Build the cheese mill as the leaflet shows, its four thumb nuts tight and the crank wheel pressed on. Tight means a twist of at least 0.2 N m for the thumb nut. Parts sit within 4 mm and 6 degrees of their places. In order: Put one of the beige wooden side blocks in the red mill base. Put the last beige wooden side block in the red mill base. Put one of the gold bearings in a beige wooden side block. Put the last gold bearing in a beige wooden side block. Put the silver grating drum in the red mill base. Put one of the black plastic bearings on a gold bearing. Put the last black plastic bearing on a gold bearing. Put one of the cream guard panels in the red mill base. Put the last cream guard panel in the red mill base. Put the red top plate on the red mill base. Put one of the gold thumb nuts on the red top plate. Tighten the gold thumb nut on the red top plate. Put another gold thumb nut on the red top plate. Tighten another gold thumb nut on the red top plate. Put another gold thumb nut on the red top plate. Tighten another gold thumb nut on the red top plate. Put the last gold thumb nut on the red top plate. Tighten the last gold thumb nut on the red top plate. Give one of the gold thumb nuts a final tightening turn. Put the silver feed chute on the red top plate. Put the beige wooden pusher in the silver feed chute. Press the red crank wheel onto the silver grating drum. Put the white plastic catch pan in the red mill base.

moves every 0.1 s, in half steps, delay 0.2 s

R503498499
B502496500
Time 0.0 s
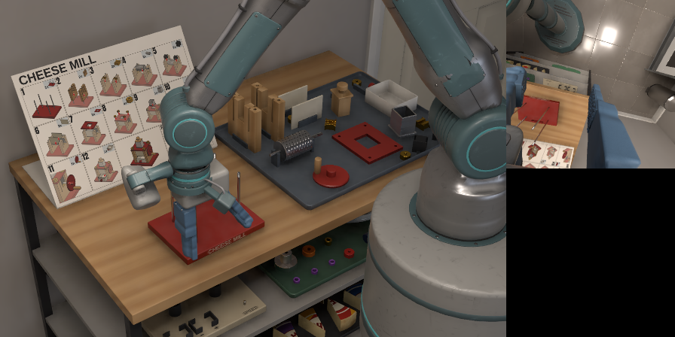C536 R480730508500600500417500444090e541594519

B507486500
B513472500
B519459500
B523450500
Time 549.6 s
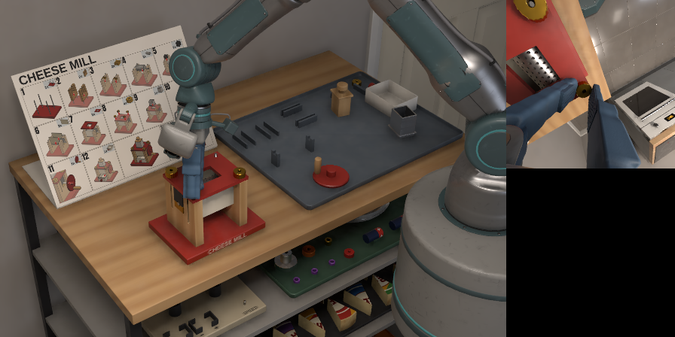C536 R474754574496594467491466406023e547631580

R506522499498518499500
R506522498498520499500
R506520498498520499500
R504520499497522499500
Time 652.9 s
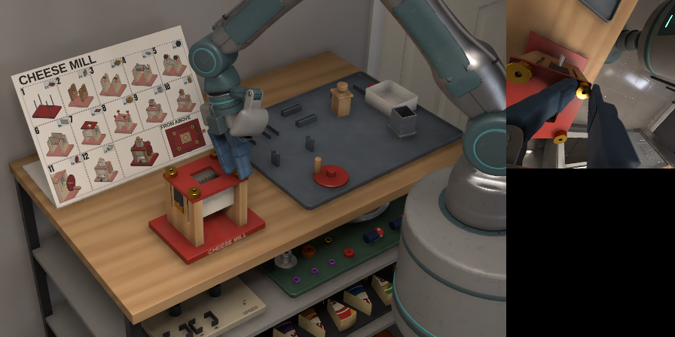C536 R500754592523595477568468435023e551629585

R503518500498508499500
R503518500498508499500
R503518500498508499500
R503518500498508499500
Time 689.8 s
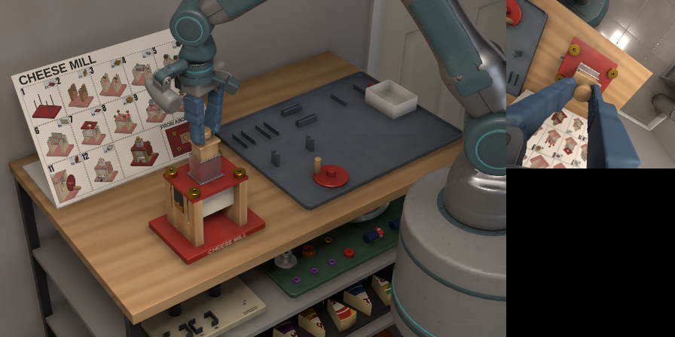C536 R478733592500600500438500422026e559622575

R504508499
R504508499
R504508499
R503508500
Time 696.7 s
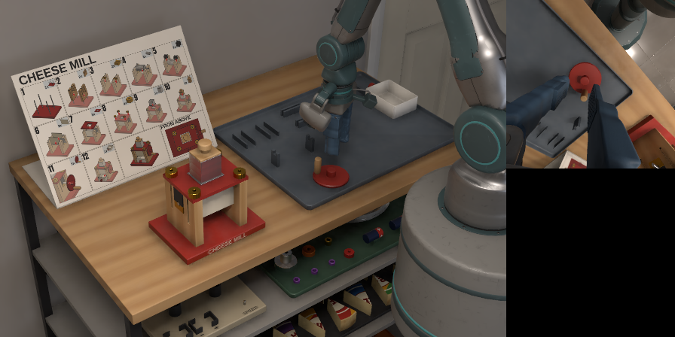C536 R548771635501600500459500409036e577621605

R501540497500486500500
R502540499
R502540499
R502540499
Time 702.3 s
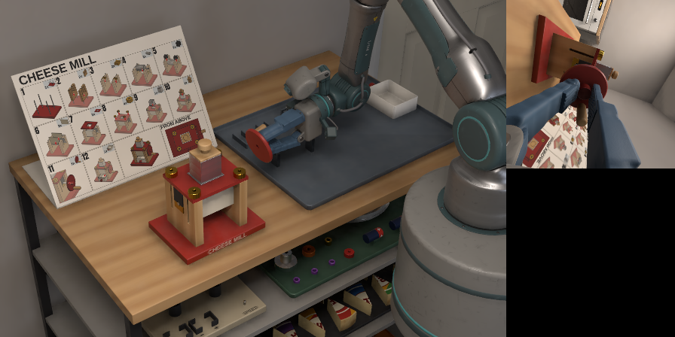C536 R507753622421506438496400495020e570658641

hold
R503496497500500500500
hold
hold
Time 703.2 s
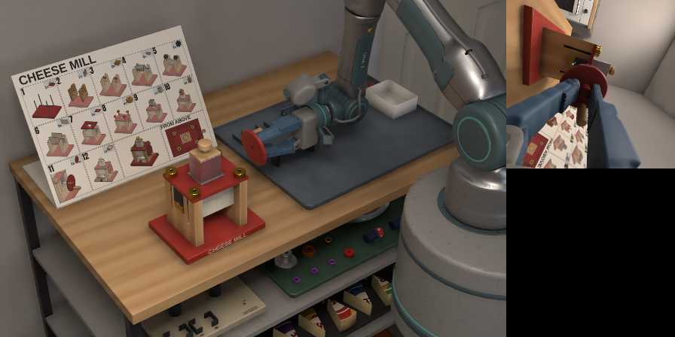C536 R505754621420499440501400500020e568662643

R497526474493500510500
R495524474495498509500
R489520474496498505500
R485514474497500503500
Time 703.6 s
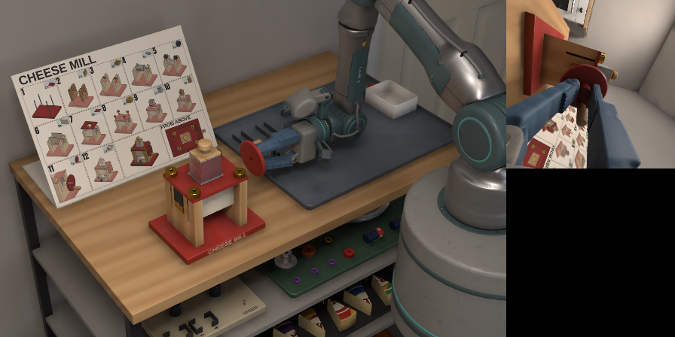C536 R505759617420492440507400505020e563672645

R484510476
R487506481
R495502490
hold
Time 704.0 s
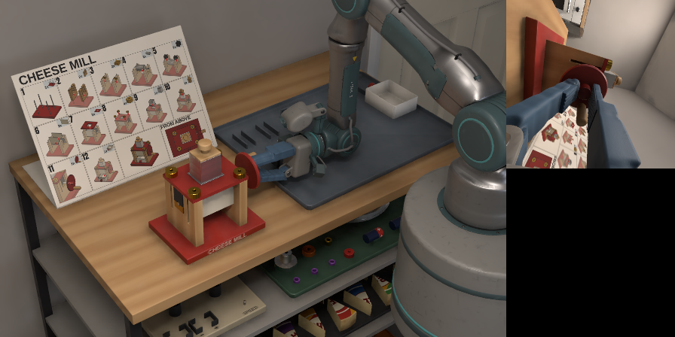C536 R502762612421489440509401507020e558675643

hold
R501496498
hold
R499498496
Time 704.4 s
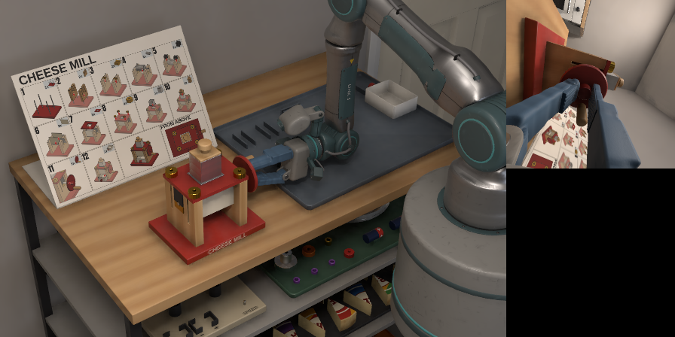C536 R501763611421489440509401507020e558676643

R497498495
R497498495
R499498496
R499498496
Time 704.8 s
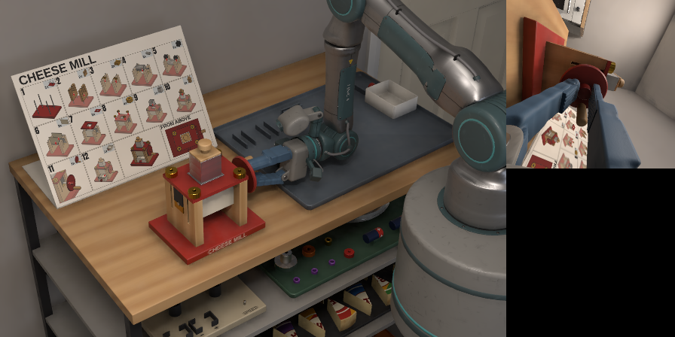C536 R500763611421489440508401507020e557676642

hold
R499496496
R499496496
hold
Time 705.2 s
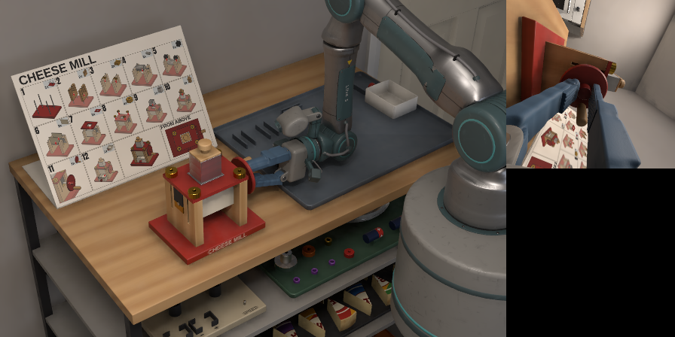C536 R500763610421489440508401507020e557676642

R499498497
R499498497
R499498496
R499496496
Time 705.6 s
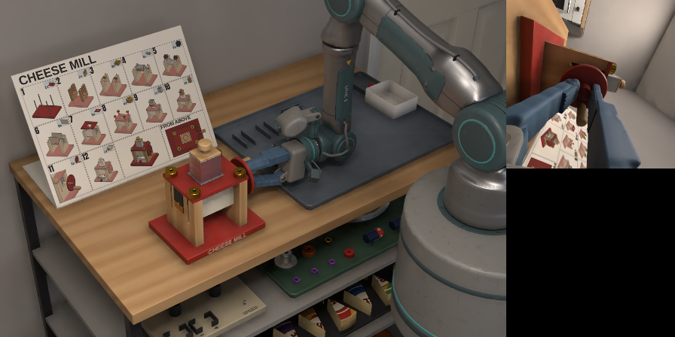C536 R499763610421489440509401507020e556676641

R499496497
R497496497
hold
R499498496
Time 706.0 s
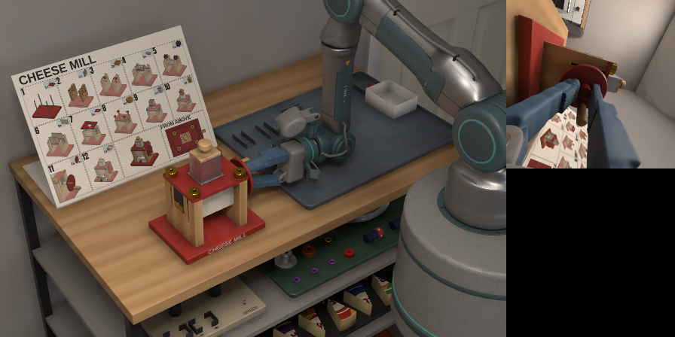C536 R499763609421489440508401507020e555676641

R499498496
R499498496
R499498496
R499498496
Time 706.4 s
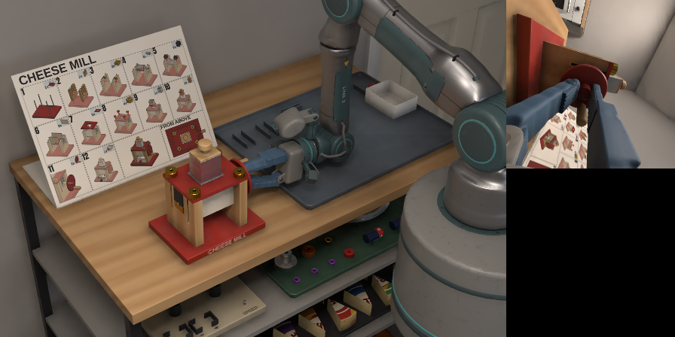C536 R498763609421489440508401507020e555676641

R499498496
R499498497
R499498498
R499498497
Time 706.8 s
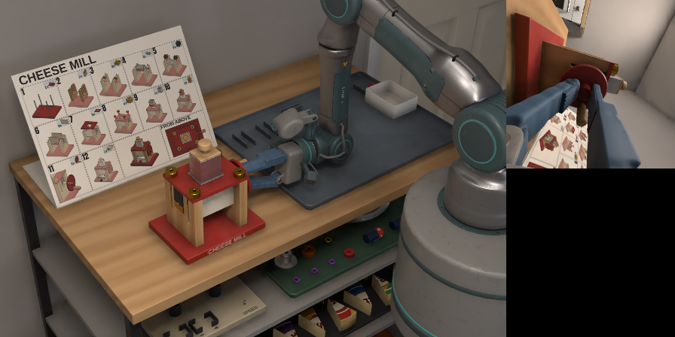C536 R497763608421489440509401507020e554676640

R499496496
R497496495
hold
R499498497
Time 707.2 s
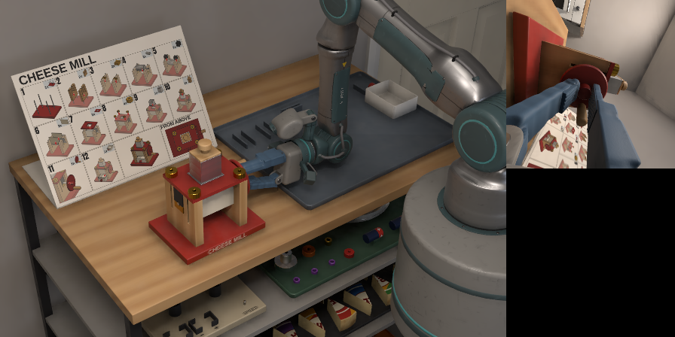C536 R497763608421489440508401507020e554676640

R499498497
R499496496
hold
hold
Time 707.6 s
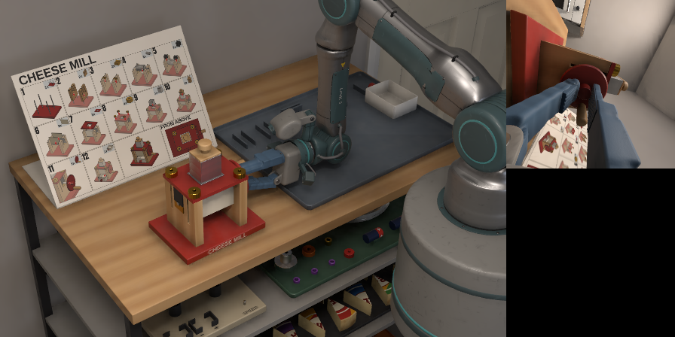C536 R496763607421489440509401507020e553676639

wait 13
R500498500
hold
R501498498
hold
R501496496
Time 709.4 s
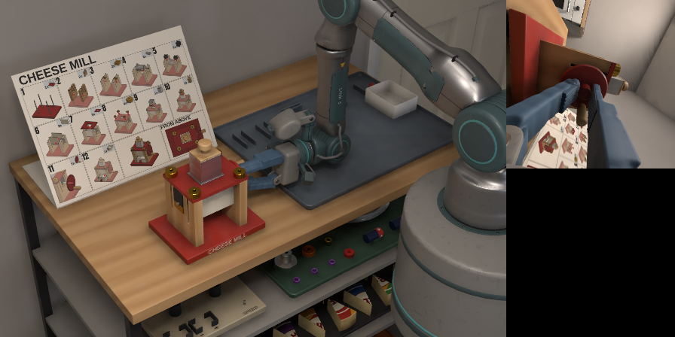C536 R496763607421489440509401507020e553676639

R499496496
hold
R497498495
hold
R501498498
hold
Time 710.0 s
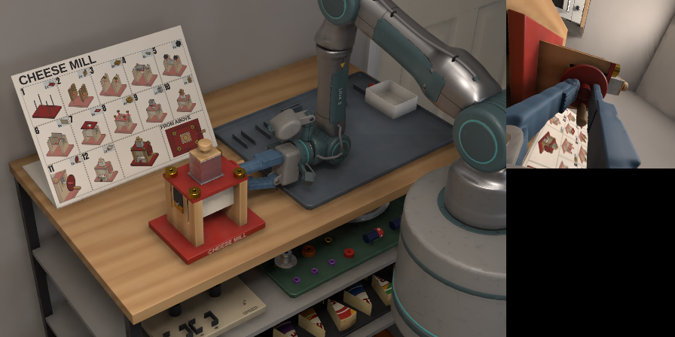C536 R496763607421489440509401507020e553676639

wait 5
R503498499
hold
hold
R504498501
hold
R504498501
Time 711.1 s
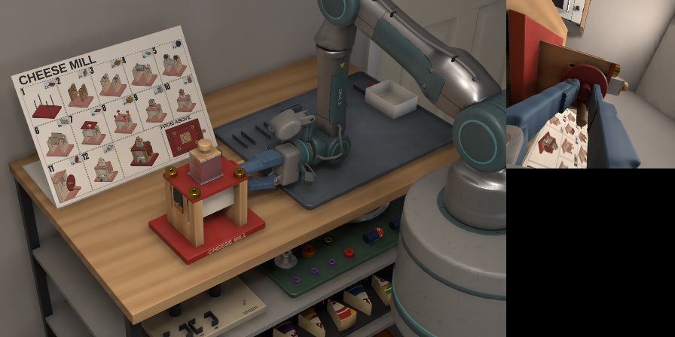C536 R496763607421489440509401507020e553676639

R504498501
R506498502
hold
hold
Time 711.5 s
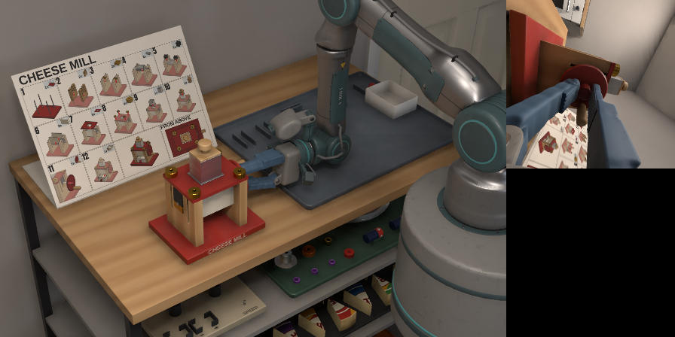C536 R496763607421489440509401507020e553676640

R504498499
hold
R506498500
R502498499
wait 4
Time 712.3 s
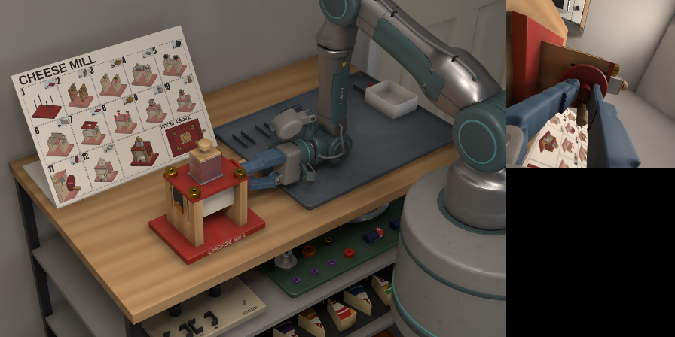C536 R497763608421489440509401507020e554676640

hold
R502498499500500500515
R501498498502500501512
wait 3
R501496498
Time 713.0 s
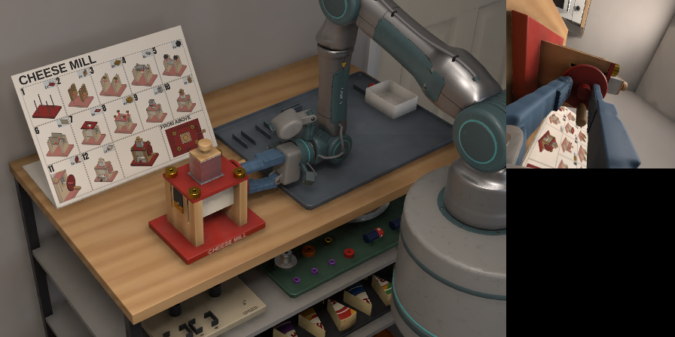C536 R497763608421489440509401506032e554676640

R502494499
R508494502
R514496509
R517496512
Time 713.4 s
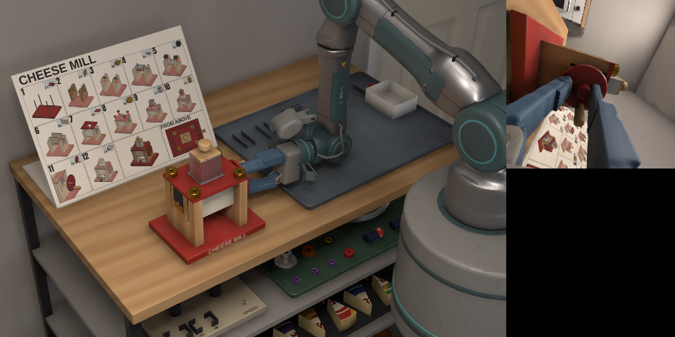C536 R497762607421489440509401506032e554675640

R517496512
R516496509
R514498509
hold
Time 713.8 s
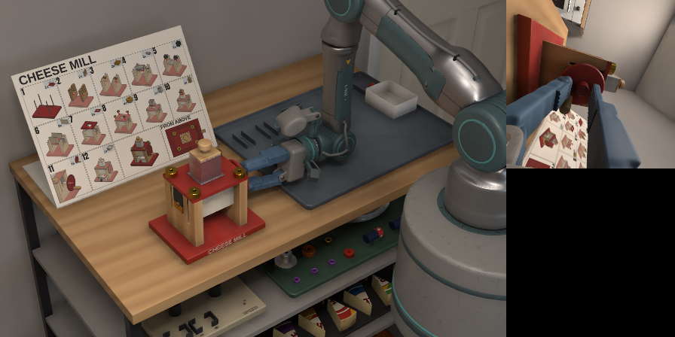C536 R500762610421489440509401506032e557675642

hold
hold
R520494510500500500506
R538488526499500498500
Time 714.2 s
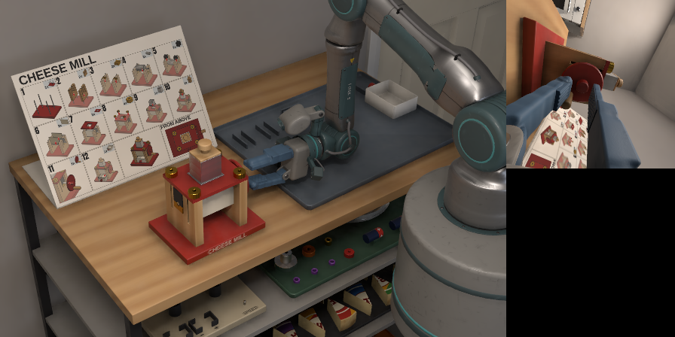C536 R501762611421489440509401506032e558675643

R549470544499506491500
R551456553497512482500
R552442559497516474500
R551440560497518470500
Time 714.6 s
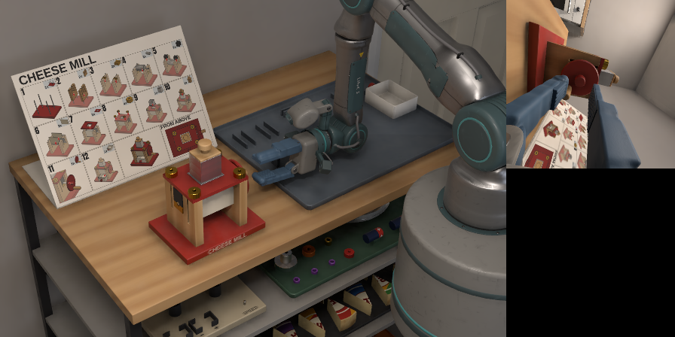C536 R508759618419492442505400507038e569667646

R547444564496518471500
R545456565495518471500
R541474566494518471500
R540488568495520469500
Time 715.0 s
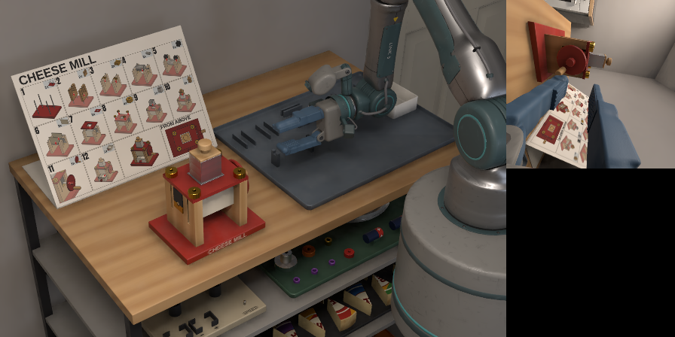C536 R519747631412508454485402511038e585647642

R538496570496520470500
R537496568496520470500
R538496569497520470500
R539494569498520468500
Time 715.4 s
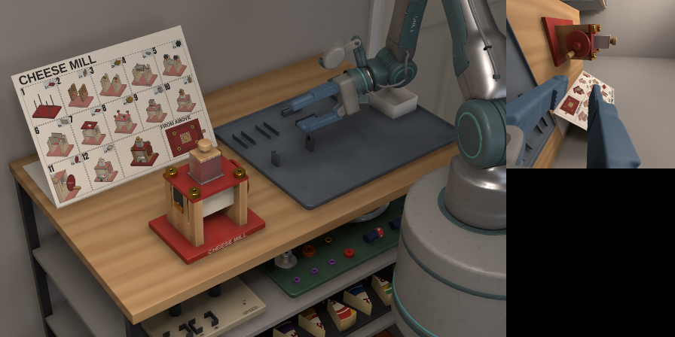C536 R527745646410526465466408518038e595638637

R539494570496520468500
R538496569497520468500
R539496565497520468500
R540494564498520468500
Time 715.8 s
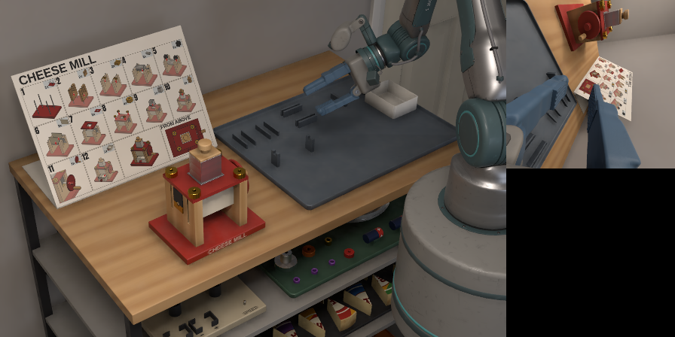C536 R535745661414545477450418527038e601631631

R541494565497520470500
R541494566497520469500
R541494568496520469500
R542492567497520469500
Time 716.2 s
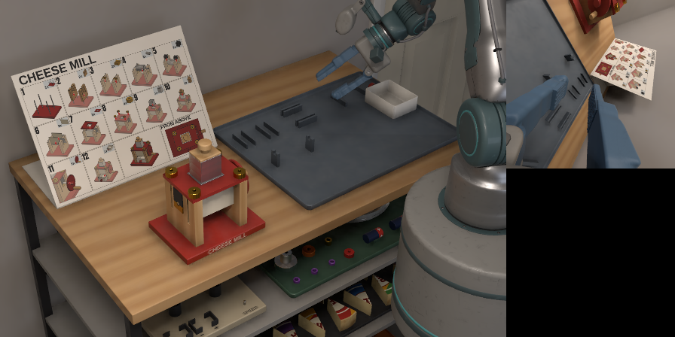C536 R544744675423563487437431537038e604627627

R543496566497520468500
R544500565497520467500
R545514566497520469500
R546526565496520469500
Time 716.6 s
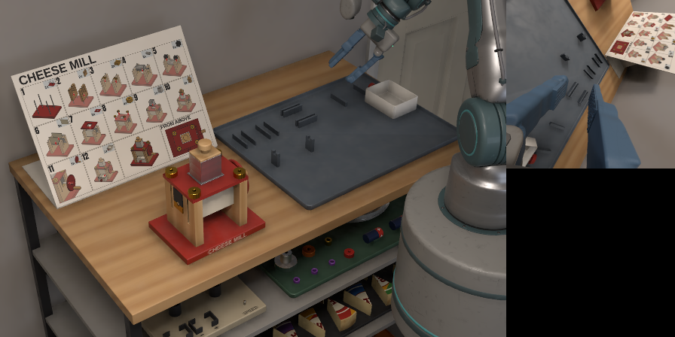C536 R553743689438578494430448549038e604626626

R547536565496520468500
R546536565497520467500
R547534565497520469500
R549532566497520467500
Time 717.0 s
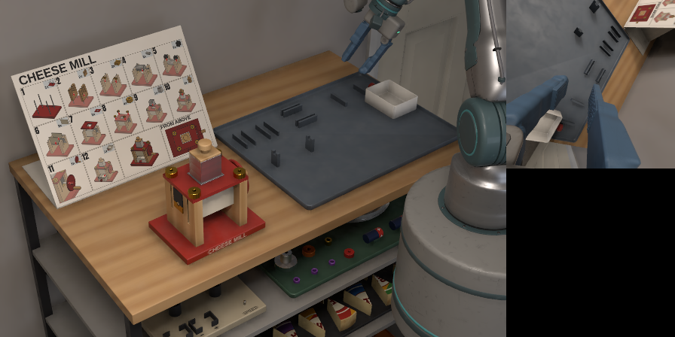C536 R563749704456590499428465560038e603632632

R550532566496520467500
R549532567497520469500
R548534566497520468500
R545534561496520468500
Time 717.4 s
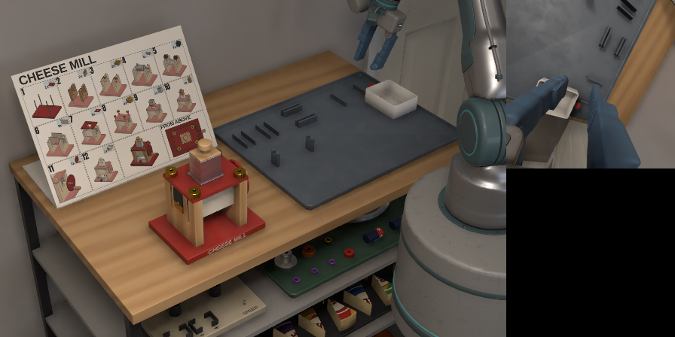C536 R573756719477597501432483571038e601641641

R533526548496516473500
R524518534498512480500
R512508517501506488500
hold
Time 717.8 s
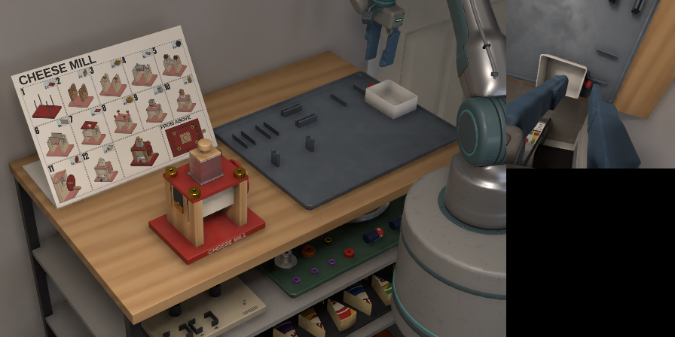C536 R582762731496600499440498580038e599653649

hold
hold
hold
hold
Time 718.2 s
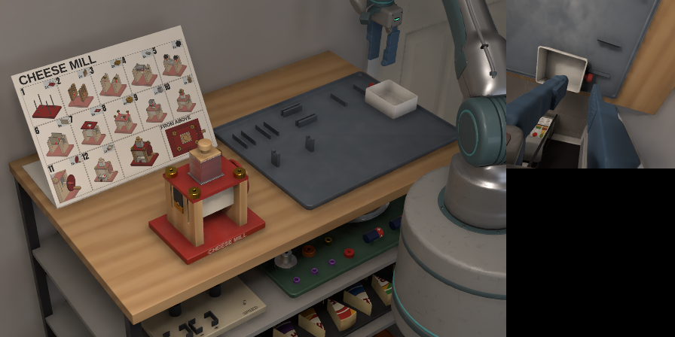C536 R583763733500600500441500581038e598654650

R498498496
hold
R499498494
hold
hold
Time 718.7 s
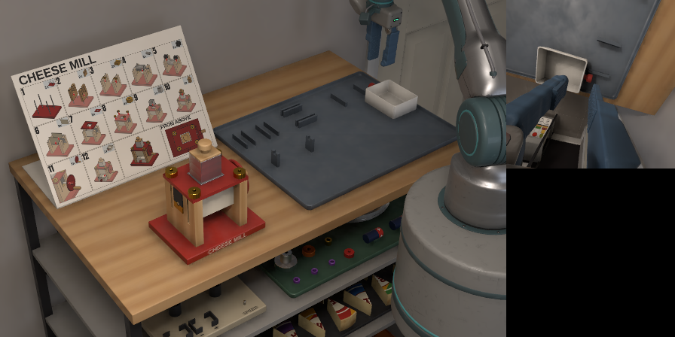C536 R582763733500600500441500581038e598654649

R500506500
R501516506
R503530510500498500500
R505536511
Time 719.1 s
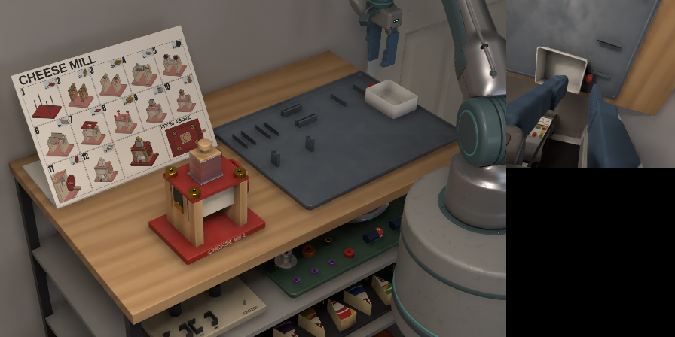C536 R583765733500600500441500581038e598655650

R502542504
R501544498
R501544496
R500542497
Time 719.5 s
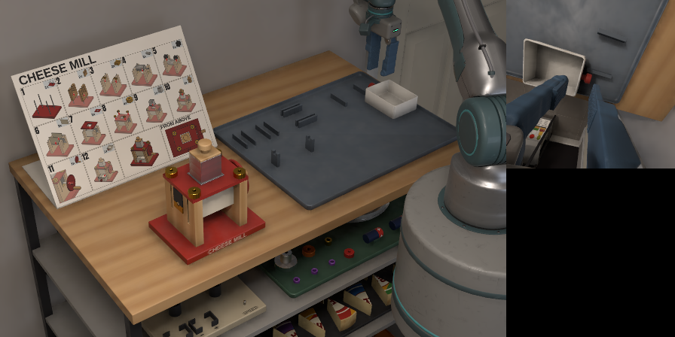C536 R583774735500600500440500580038e598661654

R500534497
R498524499
R500512497
hold
